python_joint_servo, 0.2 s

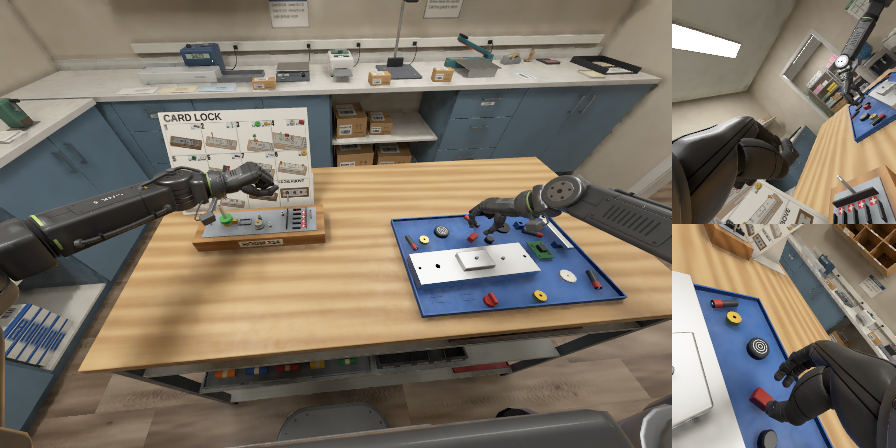R joints 79 78 -95 84 113 -43 -40, 519 -439 62, 0 0 -100, 84 55 0, 25, tips 13 20 105, 20 57 106, 5 58 106, -8 34 55, -18 33 50. L joints 82 51 -97 86 -1 31 77, 596 106 171, 29 -62 -73, -24 69 -68, 0, tips 29 -54 85, 17 -35 54, 4 -34 54, -8 -32 49, -19 -32 46. Torso joints 779. Base. Head -5 48. Camera 132 -8 547, 66 -6 -74, -9 -100 0
right.servo_j([1.377, 1.362, -1.653, 1.468, 1.974, -0.746, -0.697])
right.gripper.move(0.025)
right.move_thumb(0.013, 0.020, 0.105)
right.move_index(0.020, 0.057, 0.106)
right.move_middle(0.005, 0.058, 0.106)
right.move_ring(-0.008, 0.034, 0.055)
right.move_little(-0.018, 0.033, 0.050)
left.servo_j([1.437, 0.884, -1.699, 1.498, -0.013, 0.540, 1.344])
left.gripper.move(0.000)
left.move_thumb(0.029, -0.054, 0.085)
left.move_index(0.017, -0.035, 0.054)
left.move_middle(0.004, -0.034, 0.054)
left.move_ring(-0.008, -0.032, 0.049)
left.move_little(-0.019, -0.032, 0.046)
torso.move(0.779)
base.move(0.000, 0.000, 0.000)
head.move(-0.086, 0.838)

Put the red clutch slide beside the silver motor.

right.servo_j([1.343, 1.344, -1.657, 1.445, 1.993, -0.713, -0.725])
right.move_thumb(0.012, 0.021, 0.105)
right.move_ring(-0.009, 0.034, 0.054)
left.move_thumb(0.029, -0.055, 0.085)
left.move_index(0.017, -0.035, 0.053)
left.move_ring(-0.008, -0.032, 0.050)
left.move_little(-0.018, -0.031, 0.046)
